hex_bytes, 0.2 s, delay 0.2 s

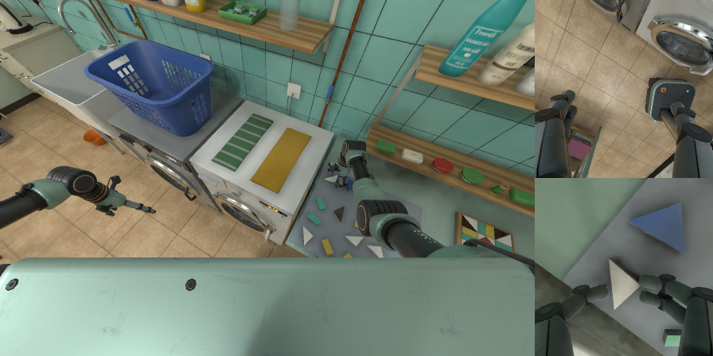R 333 776 441, 0 100 0, 31 0 -95, 37, tips 0 -28 130, 12 27 131, -12 27 131. L -510 644 227, 0 100 0, 100 0 0, 126, tips 0 75 145, 12 -74 147, -12 -74 147. Base. Camera 801, 0 87 50, 100 0 0

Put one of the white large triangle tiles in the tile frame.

7F37FD852800800800B3D800800800800800800800800800800800800800800800000800800800800800800800800800800800800
